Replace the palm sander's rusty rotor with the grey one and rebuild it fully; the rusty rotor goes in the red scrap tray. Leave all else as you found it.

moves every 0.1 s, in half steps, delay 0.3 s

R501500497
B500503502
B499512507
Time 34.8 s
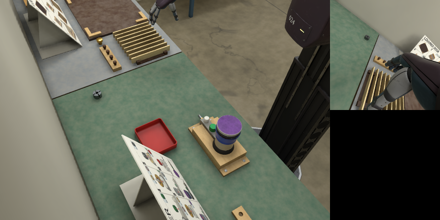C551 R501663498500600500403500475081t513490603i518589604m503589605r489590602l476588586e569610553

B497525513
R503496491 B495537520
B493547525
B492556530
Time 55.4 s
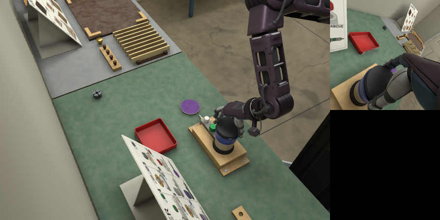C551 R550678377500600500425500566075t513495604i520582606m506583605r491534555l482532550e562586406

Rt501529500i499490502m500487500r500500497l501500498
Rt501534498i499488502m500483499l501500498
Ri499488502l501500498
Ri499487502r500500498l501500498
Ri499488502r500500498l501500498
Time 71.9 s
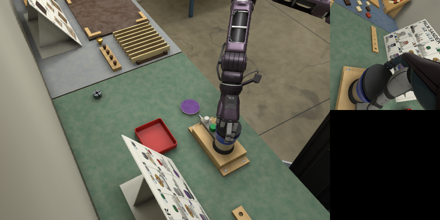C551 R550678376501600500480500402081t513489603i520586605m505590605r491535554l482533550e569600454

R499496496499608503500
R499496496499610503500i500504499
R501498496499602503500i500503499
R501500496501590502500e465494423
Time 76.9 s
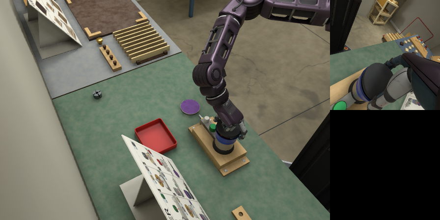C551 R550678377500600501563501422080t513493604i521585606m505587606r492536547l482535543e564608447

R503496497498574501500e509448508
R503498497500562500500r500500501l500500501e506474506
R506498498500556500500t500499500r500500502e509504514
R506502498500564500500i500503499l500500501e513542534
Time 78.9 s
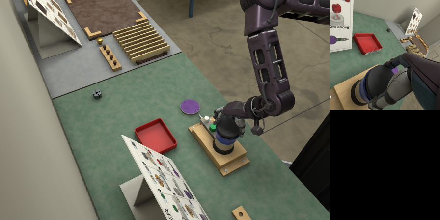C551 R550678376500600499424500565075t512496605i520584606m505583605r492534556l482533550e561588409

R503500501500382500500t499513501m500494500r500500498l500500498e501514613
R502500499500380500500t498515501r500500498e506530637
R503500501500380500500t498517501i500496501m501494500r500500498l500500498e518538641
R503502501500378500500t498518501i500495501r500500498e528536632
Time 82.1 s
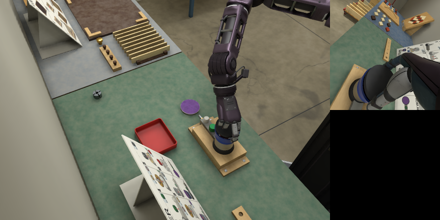C551 R550677377500600501516501401080t514492604i521582606m506587605r491535548l482535543e567604452

R504500499500572500500i500503499e513556534
R500500500501584502500
R496498499499600503500
R497498497499610503500
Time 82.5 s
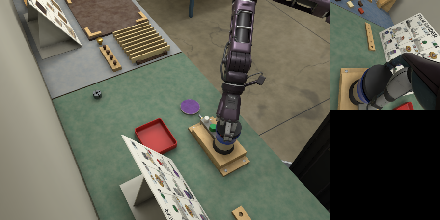C551 R550677376501600501474501404080t514492604i519583606m506587605r491535548l482535543e569600455

R499498496499612503500
R501498496499600503500i501502499e467514431
R504500494500592500500i501501500m500502500e460474408
R504502494502592499500
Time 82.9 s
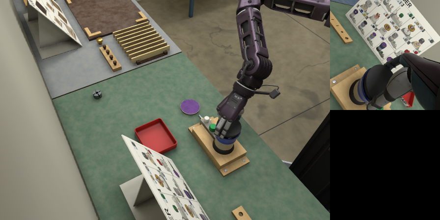C551 R550677377501600500417501444081t514492604i519584606m506587605r491535548l482535543e567611452

R501500497502600499500m500501500e470378342
R497496503503606501500e491384339
R496494506505614503500e506414355
R499494504504594501500t500499500m500501500r500500501l500500501e510452400
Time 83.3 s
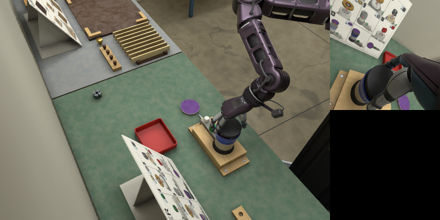C551 R551678376501600499400501495081t514492604i520584606m506588605r491535548l482535543e561606438

R503496501502554499500i500502499
Rt499498499i500503499r500499505l500499503
Ri500504499l501497504
Rl501498505
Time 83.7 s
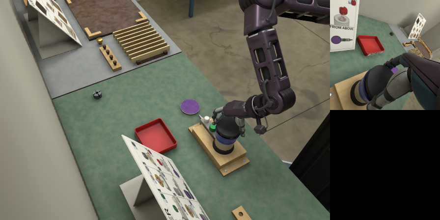C551 R550677376500600500422500563081t514491604i520585606m506589605r491535548l482535543e561589411

Rr500500502
Rt500507502i500496501m500496500r500500503l500500503
Ri500494501m500495500e503492495
R502500499t500506501m500495500r500500501
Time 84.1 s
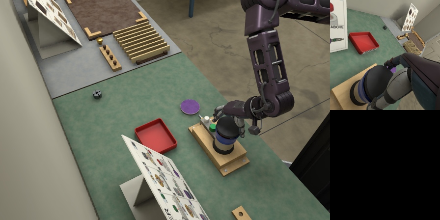C551 R550677377500600499425500566081t513490603i520588605m506589605r492534553l482532547e561589410

Ri500497500m500495500e505486488
R502498499501498502500t500505501i499500500m500499500
Rt500512502i499496501m500496500r500500498l501501498e505488490
R502498499500492500500t500519502i499493502m500493501
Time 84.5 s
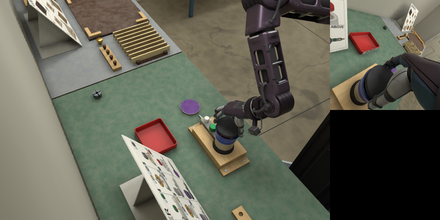C551 R550677376500600500425500566075t513496605i520582606m506585605r492534556l482532550e561588409

R502500499500460500500m500492500r500500497l501500498
R501500502500420500500i500491501m500491500l500500498
R503500501500390500500r500500498l500500498e496500585
R503500501500382500500t500517501r500500498l500500498e497518616
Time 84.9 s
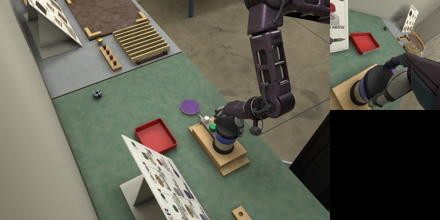C551 R550677376500600500423500564071t513499605i520582606m505583605r492534554l482533549e562586408

R502500499500382500500i500493501r500500498l500500498e503534635
R500500500500380500500e516538642
R500500500500380500500t498518500m500493500r500500498l500501498
R500502500500382500500
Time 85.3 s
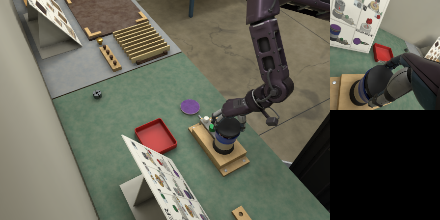C551 R550677376500600500400501509070t513498605i520581606m505582605r492534551l482533546e562586421

R499502498500400500500
R499502498498420501500t498517501r500501498l500501499
R499502498498434501500
R499502498500438500500
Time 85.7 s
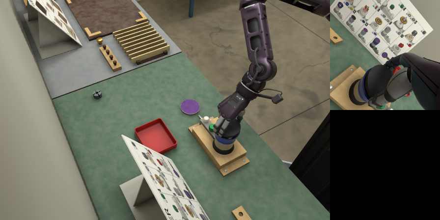C551 R550677377501600501423501436070t514499605i520581606m505582605r492534549l482534544e565592445

R497502499500444500500
R497502497500448500500e499510503
R497502497500450500500t497517501r500501499e498532507
R499502496499450498500
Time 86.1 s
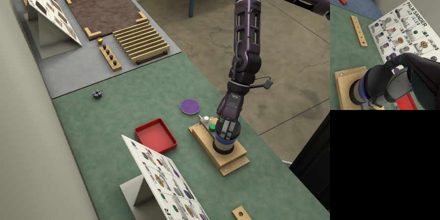C551 R551677377500600501467500406070t514499605i520581606m505582605r492535547l482535543e568594451

R499502496499442498500e501564516
R499502496501420497500
R499502496501400497500
R498502494499386498500
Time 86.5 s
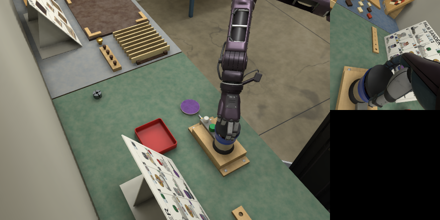C551 R550677377500600500499500400070t514499605i520581606m505582605r492536547l482535543e568601453

R500502494499382498500
R501502496499380498500e469516409
R501502496499396498500t498511501i499495501m500495501e474498412
R500502494500434500500t499502500i500499500m500499500
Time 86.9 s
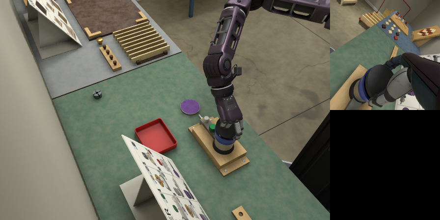C551 R550677377500600501552501414070t514499605i521581606m505582605r492536547l482535543e565608448

R501500496502486499500t500498500i500501500m500501500
R503500497502546499500t499497500i500503500m500503500
R503500497500590500500t499495499i500504499m500507500r500500501l500500501e519494572
R502500499500614500500t499494499i499504499r500500503
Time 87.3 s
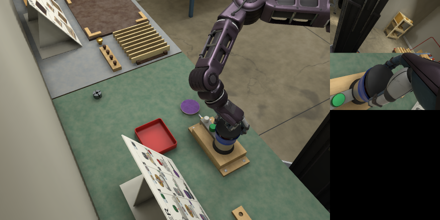C551 R550677377500600499593500464071t515498605i521582606m505583606r492536547l482535543e560609433

R504498501500618500500t499494498r500499503l500498504
R504498499500614500500i499504499r500498505l500499503
R503498497498606501500t499499500i500502499r500500503l501498503e526456548
R501498497498590501500r500500503l501499503
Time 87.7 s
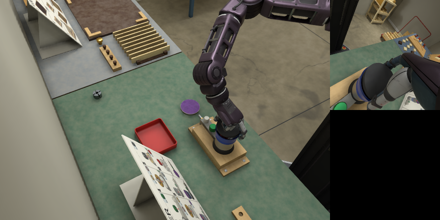C551 R550677377500600501560501420081t513491604i520586605m505589605r492535549l482535544e565608447

R502496499498574501500r500500503e509454508
R506496498500562500500r500500502e507480510
R506498498499558498500r500500502l500500501e509512520
R505502496500568500500e511554528
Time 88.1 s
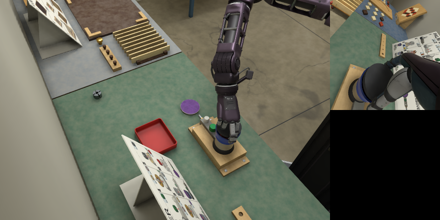C551 R550678377500600501505501400081t512489603i520586605m505590605r492535553l482533548e568601453

R501500497500582500500r500499501
R497498499499598503500
R497496497499608503500i500504499
R499498496499610503500
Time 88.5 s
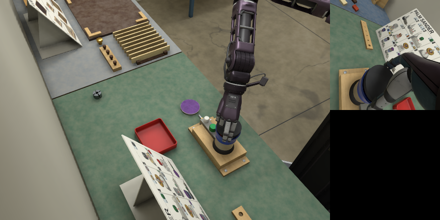C551 R551677376501600501466501406081t512489603i520586605m505590605r492534555l482532550e569602456

R501498496499602503500i500503499e469518434
R501500496501592502500e464490419
R503502495502588499500
R504500499502594499500e468386353
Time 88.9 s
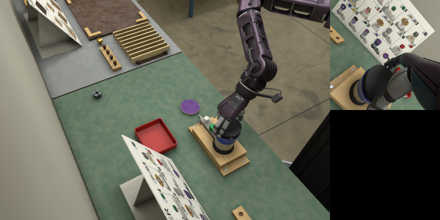C551 R550677377501600500414501448081t512489603i520588605m505590605r492533556l482532550e567610453

R501498502503604501500t500505501i500495501m500495500e483374335
R495494504505612503500e502400344
R499496503504604501500t500506501i500494501m500495500e510442381
R501496502503566501500t500504500i500496500m500495500e511466429
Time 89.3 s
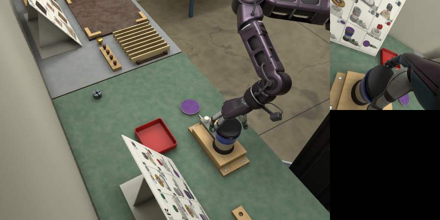C551 R551678376501600498401501515081t512489603i520589604m505590605r492533556l482532550e560596425

R501496502502516499500t500506501m500498500r500500499
R501498502502454499500t500511502i500496501m500496500r500500498l500501499e506478511
R503498501502410499500t500501500i500499500m500498500r499500500l500501500
R504498501502386499500t499499500i500501500m500499500r500500501l500500501e502492577
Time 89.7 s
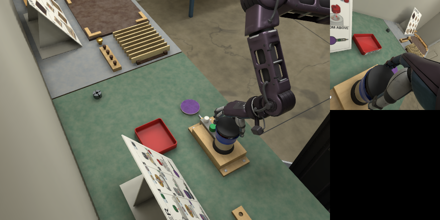C551 R550677376500600499423500564075t512496604i520582605m505584605r492533556l482532550e561589410

R503500501500382500500t499506501i500497500m500497500e501516615
R503500501500380500500t499515501i500494501m500494500r500500498l500500498e507532640
R503500501500380500500t499520501i499491501m500491500l501500498e519538643
R501498502500380500500t499517501i499493501
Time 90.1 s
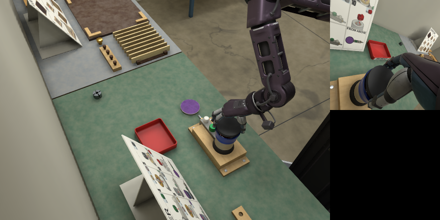C551 R550677376500600500403500523073t514496604i520581605m505583605r492533555l482533550e562585417

R500498500498388501500t498514501m500493500r500500498l501501498
R498500501498404501500t497511501i500495501m500494501r500500498l501500498
R497500499498420501500t497509500m501495500r500500498l500500498
R497500499500432500500i500496500r500500498l500500498
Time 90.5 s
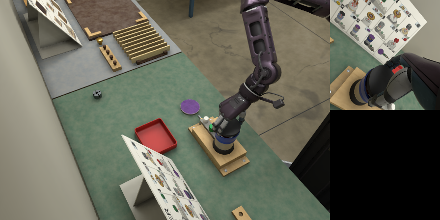C551 R550677376501600501414501448070t515499605i520580606m505582605r492533553l482533548e564591441

R497500499500438500500t497510501m501494500r500500498
R497500499500444500500t497508501m500496500r500500498l500500498
R497500497500448500500t496506501i499498501m500497501r500501498l500501499e499512503
R499500496500450500500t496504500i499499500m500498500r500501499
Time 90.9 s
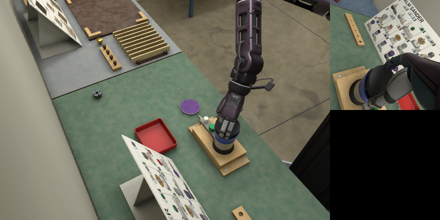C551 R550677377501600501460501408070t515498604i520580606m505582605r492533551l482533545e568594451

R499500496500450500500t496503500m500499500r500502501l500501501e500556519
R499500498500434500500t497506501i500498500m500497500e498574513
R499500498500410500500t497505501i500499500m500498500r500500501l500500501
R501500497497392499500t498504500m500499500r500500501l500499501
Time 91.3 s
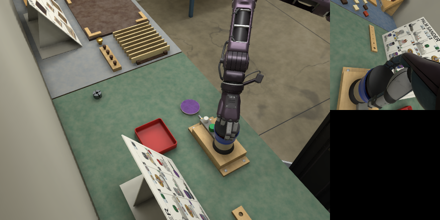C551 R550677377500600501489501401071t514497605i520580606m505582605r492534549l482534544e568596451

R501498496497384499500t498503500i500499500r500499502l500499502
R500500494499380498500t498502500e466518412
R500498494499380498500r500500502e468502401
R501498496499408498500m501500500l501500501
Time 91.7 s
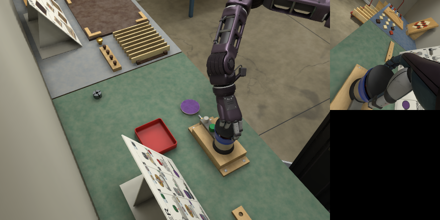C551 R550677377499600501541501409072t513497605i520581605m505582605r492535550l482534545e566608450

R501498496500450500500r500500501
Ri500499500r500500501l500500501
Rt500501500m499500500
Rr500500501
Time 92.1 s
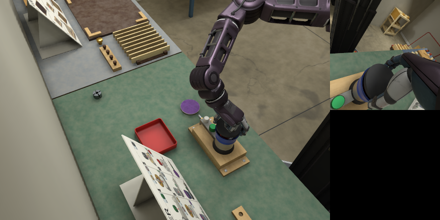C551 R550677376500600500593499463073t513496604i520582605m506582605r492534553l482533548e560610433

Rl500500501
hold
Ri500499500
Rt500499500i500501500l500500499
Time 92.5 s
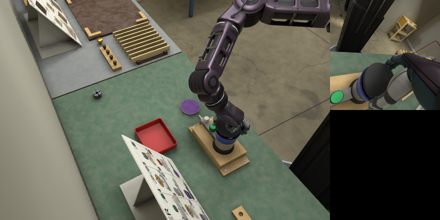C551 R550677376500600500594500467073t512497604i520583605m505582605r492534554l482533548e560610432

Rt500497500i500502500m500503500
R502496499500502500500t500495500i500504500m500505500
R502496499500530500500t500493499i500505500m500507500l500500501e503492522
R504498499500570500500r500500501
R504500501500604500500t500498499i500502500
R503498503500616500500l501500501
R503496501498614501500
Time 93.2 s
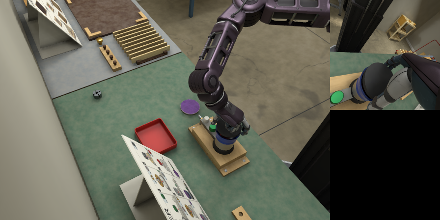C551 R550677376500600500592500462081t512491604i520588604m505587605r492534554l482533548e560609433

R502498499498610501500e528460556
R503498497498598501500
R503498497498582501500
R503498497500566500500e509466508
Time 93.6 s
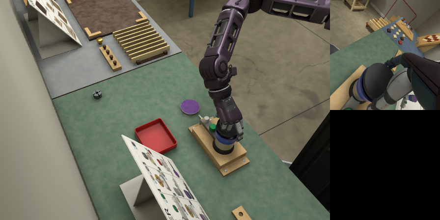C551 R550677377500600501545501411081t512489603i520589604m505590605r492534555l482533550e565608449

R505498496500558500500e509496514
R506500498500560500500e511532528
R503500497500574500500
R499498498500588500500
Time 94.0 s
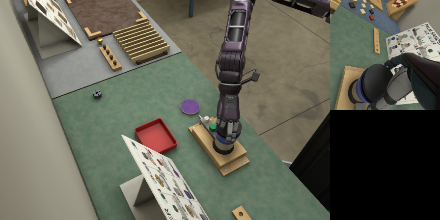C551 R550677377500600501486501401081t512489603i520589604m505590605r492534555l482533550e568598453

R497498497499602503500
R497496497499610503500
R499498496499610503500
R501498497499600503500e469520430
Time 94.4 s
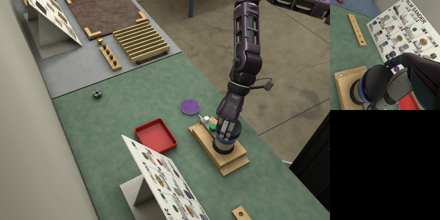C551 R551677377502600501447502415081t512489603i520589604m505590605r492534555l482533550e569605456

R505502496501592502500
R505502496502592499500
R501498497502600499500t500504501i500498500m500497500e474370332
R494494502505608503500t500511502i500495501m500495500e492376332
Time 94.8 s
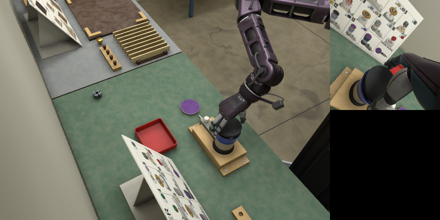C551 R550677376501600499405500470081t512489603i520589604m505590605r492534555l482533550e565611448

R495494504505614503500i500495500m500495500e508420361
R499496504504588501500t500508501i500501500m500495500e511458404
Rt501500500i499504499m500495500e510474446
Rm500495500
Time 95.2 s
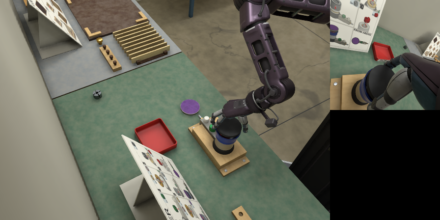C551 R550677376500600498405501532080t512493604i520585606m505587605r492534555l482533550e560593422

R503496501500498500500t501504501i499501500m500499501e506482487
R502498499500468500500t500513501i500496501m500497500r500500499l500500499e506480504
R501498497500426500500t500521501i500493502m500494500r500500497l500500498
R502498499500394500500t499521500i500493502m500490500e498496574
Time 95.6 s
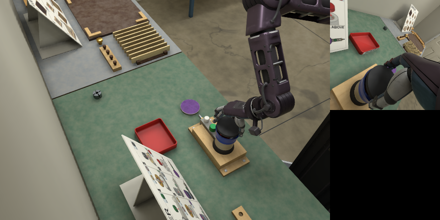C551 R550677376500600500424500565075t512496604i520586605m505582605r492534555l482533550e562587409

R503498501500384500500i500493502m501488500l500500498e496516611
R503500501500380500500r500500498l500500498e501532634
R502500499500382500500m501489500r499500498e512538643
R502500499500382500500t498519500i499494501r499500498l500500498
